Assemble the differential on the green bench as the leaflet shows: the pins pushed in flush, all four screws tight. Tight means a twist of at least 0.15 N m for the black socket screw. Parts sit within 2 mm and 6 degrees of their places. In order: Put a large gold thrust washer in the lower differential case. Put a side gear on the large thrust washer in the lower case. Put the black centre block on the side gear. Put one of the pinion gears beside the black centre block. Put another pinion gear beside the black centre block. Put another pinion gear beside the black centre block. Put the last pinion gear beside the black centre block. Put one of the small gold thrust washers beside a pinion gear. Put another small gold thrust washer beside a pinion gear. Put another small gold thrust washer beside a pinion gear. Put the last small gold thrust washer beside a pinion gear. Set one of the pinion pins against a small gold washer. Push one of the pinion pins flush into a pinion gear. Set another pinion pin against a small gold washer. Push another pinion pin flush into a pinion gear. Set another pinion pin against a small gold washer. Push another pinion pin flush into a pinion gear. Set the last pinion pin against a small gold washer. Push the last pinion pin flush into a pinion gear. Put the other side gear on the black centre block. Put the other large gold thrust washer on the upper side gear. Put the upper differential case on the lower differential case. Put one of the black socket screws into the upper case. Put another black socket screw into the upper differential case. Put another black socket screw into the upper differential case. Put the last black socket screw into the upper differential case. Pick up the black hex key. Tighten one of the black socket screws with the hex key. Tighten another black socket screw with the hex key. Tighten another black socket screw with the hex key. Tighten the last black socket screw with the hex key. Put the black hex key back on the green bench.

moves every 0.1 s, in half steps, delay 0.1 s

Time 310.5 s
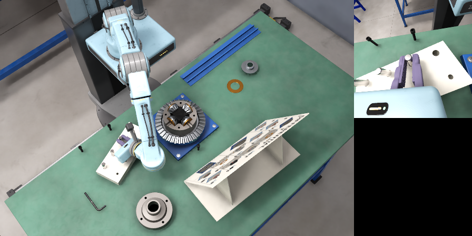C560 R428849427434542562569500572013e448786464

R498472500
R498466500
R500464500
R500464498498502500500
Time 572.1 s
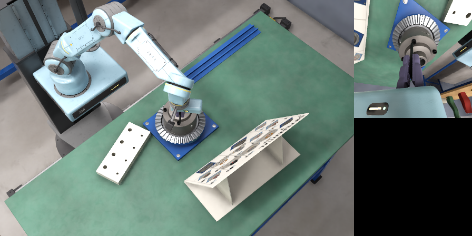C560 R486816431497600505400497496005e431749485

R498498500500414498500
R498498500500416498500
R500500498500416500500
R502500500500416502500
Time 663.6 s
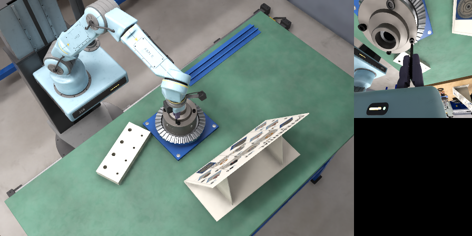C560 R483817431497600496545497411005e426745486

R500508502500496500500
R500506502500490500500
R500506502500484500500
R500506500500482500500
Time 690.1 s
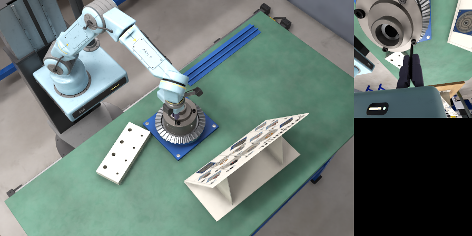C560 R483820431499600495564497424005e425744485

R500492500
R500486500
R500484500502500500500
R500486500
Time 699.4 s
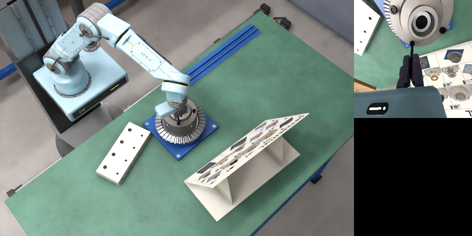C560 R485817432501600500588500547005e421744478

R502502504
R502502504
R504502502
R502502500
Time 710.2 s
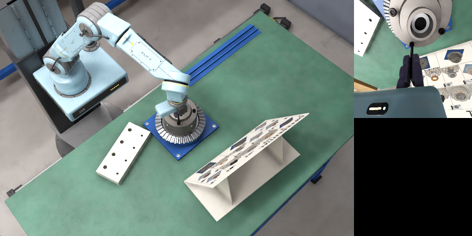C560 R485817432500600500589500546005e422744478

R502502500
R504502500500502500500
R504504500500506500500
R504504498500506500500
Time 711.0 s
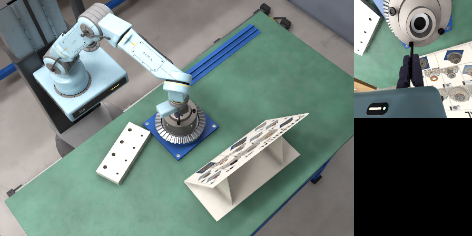C560 R486817432500600500588501547005e422744478

hold
R500500500
R500498500
R500496500e503500508
R498496500
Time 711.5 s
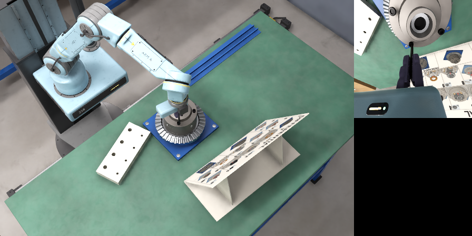C560 R486817432500600500588500547005e422744479

R494498500
R494500500
R498502500
R502504502
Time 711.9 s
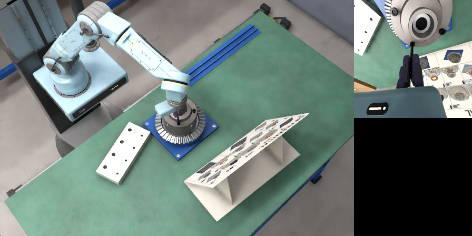C560 R485817432500600500588500547005e422744479

R500506502
R500506500
R500500500
hold
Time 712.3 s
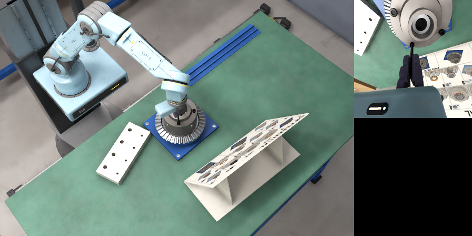C560 R485817433500600500588500547005e422744479

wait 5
R500502500
R500504500500504500500
R500506500500518500500
R502506500500532500500
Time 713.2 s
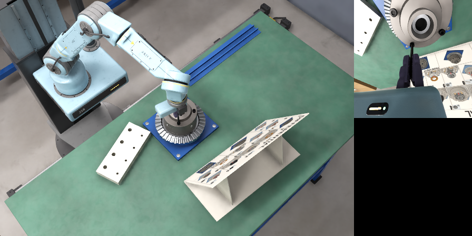C560 R485817433501600500589500545005e422744480

R502504500500540502500
R502504500500542502500
R502504498500540500500
R502506498500540500500
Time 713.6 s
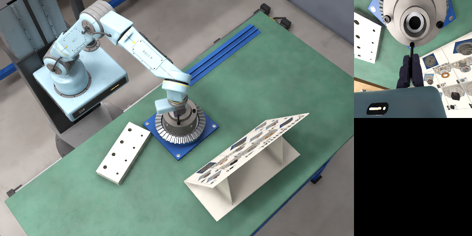C560 R485817433500600499599500517005e424744481

R502504498502540500500
R502504498500540500500
R502506498500542500500
R502506498500542500500
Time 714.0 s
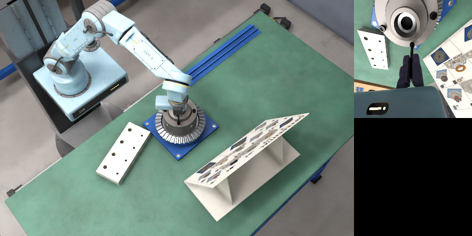C560 R486817432500600499599500487005e425745483

R502504498500540500500
R500504498500540500500
R500504498500540500500
R500504498500540500500
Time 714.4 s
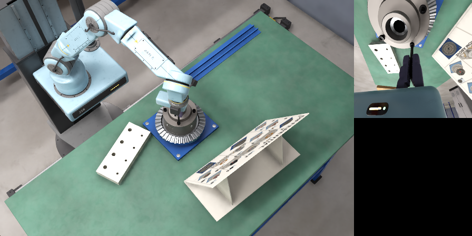C560 R486817432500600499591500458005e426746484

R500504498500542500500
R502504500500536500500
R502504500500520500500
hold
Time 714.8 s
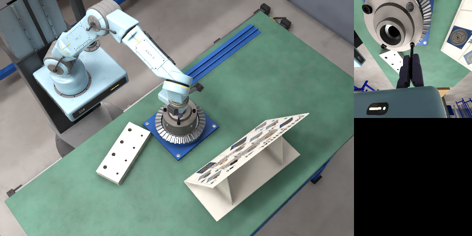C560 R486818432499600499576500435005e428746485

R500500500
hold
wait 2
R500502500
R500504500
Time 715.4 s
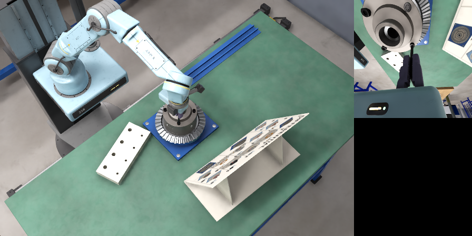C560 R486818432499600499575500434005e428746485

R500506500
hold
R500504500
R500504498
R498504498
R498504496500504500500
R498504496500516500500
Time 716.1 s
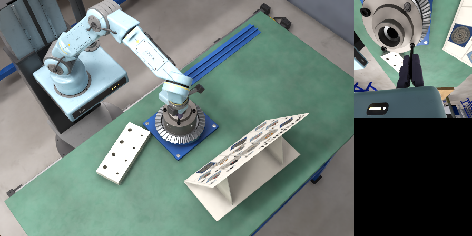C560 R486819432500600500575500434005e428746485

R498504496500532502500
R498504496500548502500
R498504496498560502500
R496504498498566500500
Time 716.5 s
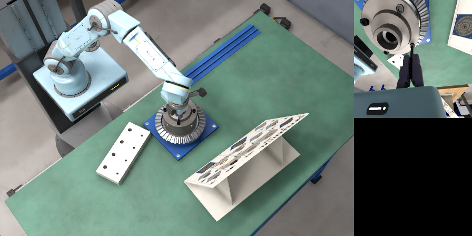C560 R486819431500600501553501415005e429747486

R496504496500568500500
R496504498500568502500
R496504498500566502500
R496504498500566502500
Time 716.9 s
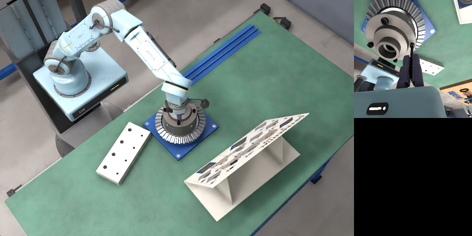C560 R486819431500600500511500401005e431748488

R496504500500568502500
R496504500500566502500
R494504500500566500500
R496504502500568502500
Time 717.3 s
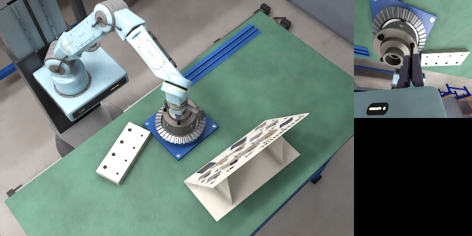C560 R485819431500600500462500408005e432749490

R496504502500568502500
R498504502500566502500
R496504502502566500500
R498504502502566500500
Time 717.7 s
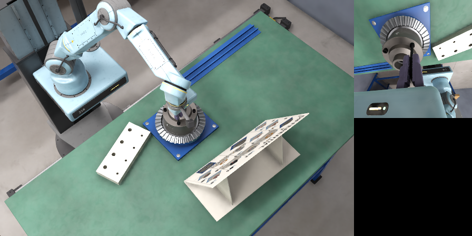C560 R485819431500600500418500443005e435751493

R498504502500566502500
R498504504500566502500
R498504504500566500500
R500504504500568500500
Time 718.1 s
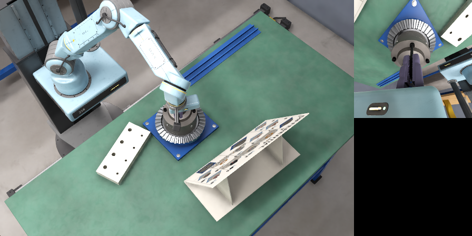C560 R484819431501600500401501490005e436752495

R500504502502568502500
R500504502502566500500
R500504504500566500500
R500504504500568500500
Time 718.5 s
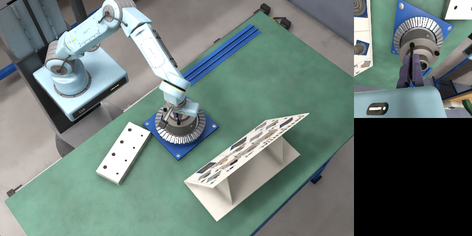C560 R484819431501600501408501540005e438753497

R502504504500566500500
R502504504500568500500
R504504502502568502500
R502504502502566500500
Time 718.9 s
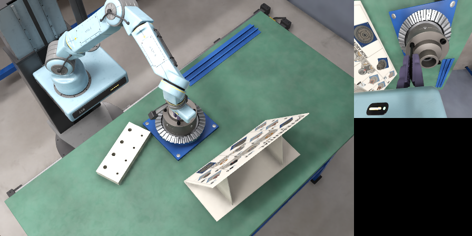C560 R484819432501600500440501580005e440755499

R504504502500566500500
R502504502500568500500
R504504502500560500500
R504504502500546500500
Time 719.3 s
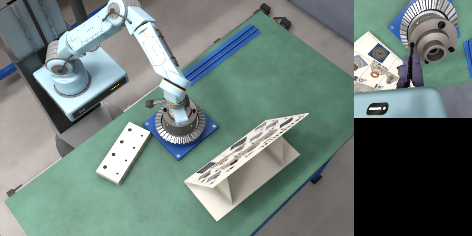C560 R484819432500600500485500599005e441756501

R502502500500528500500
R502502500
R500502500500504498500
hold
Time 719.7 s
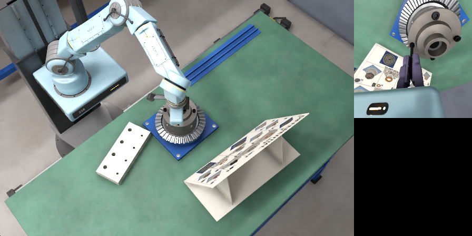C560 R484819432500600500502500600005e442757501

hold
R502498500
R502496500
R502492500
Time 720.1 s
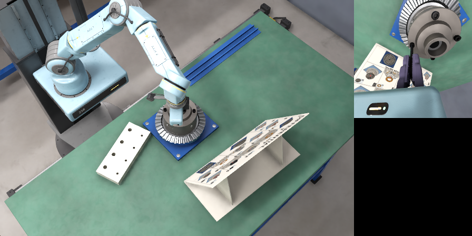C560 R484819432500600500503500600005e442757501

R502492500
R502494500
R502498500500498500500
R500500500500486500500
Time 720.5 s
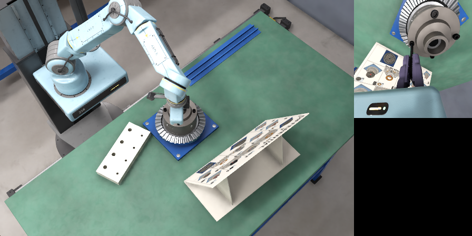C560 R485817432501600500502500600005e441756501

R498500500500470500500
R498498498500448500500
R498498498500430500500
R498500498500416500500
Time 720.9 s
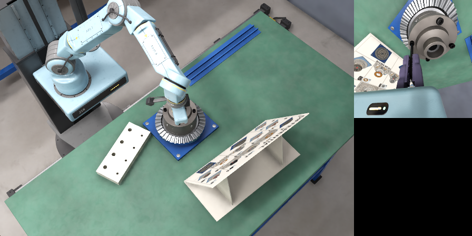C560 R485817432501600500472500596005e441756500

R498500498500408500500
R498500498500404500500
R500500498500404500500
R500500498500404500500
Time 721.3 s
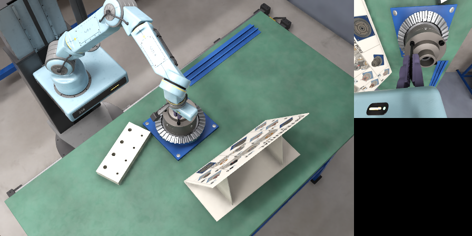C560 R484817431500600500416500555005e438753498

R500500498500404500500
R500500498500404500500
R502500498500404500500
R502502496502402500500
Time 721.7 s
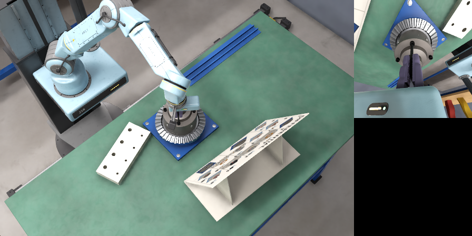C560 R485817431500600500403500476005e435751494

R502500496502402500500
R502498498500404498500
R502498500500402498500
R502500500500404500500
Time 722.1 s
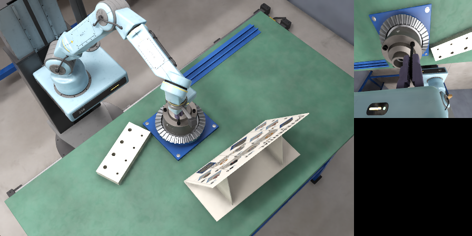C560 R485817431500600500445500416005e432749490

R504502500500402502500
R502500500500404500500
R502500502500402500500
R502500502500404500500
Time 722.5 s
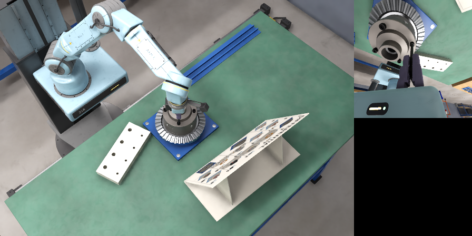C560 R485817431500600500508500400005e430748488

R504502502500404500500
R502500502500402500500
R502500502500402500500
R502500504500404502500
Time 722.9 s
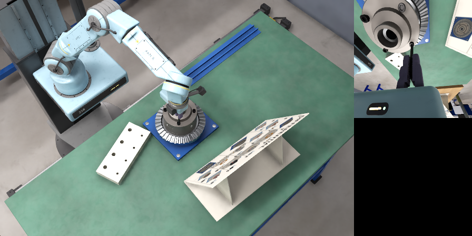C560 R486817431500600500573500432005e428746485

R500500504500404502500
R498498504500404500500
R498498502500404500500
R498500502500412500500
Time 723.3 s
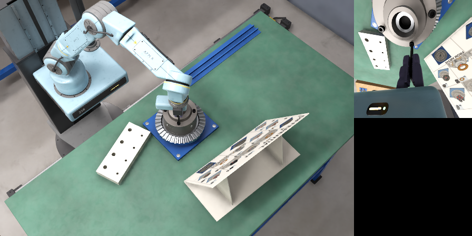C560 R486817432500600499600500509005e424745481

R498500502500422500500
R498500500500440500500
R498500500500460500500
R500500500500480500500
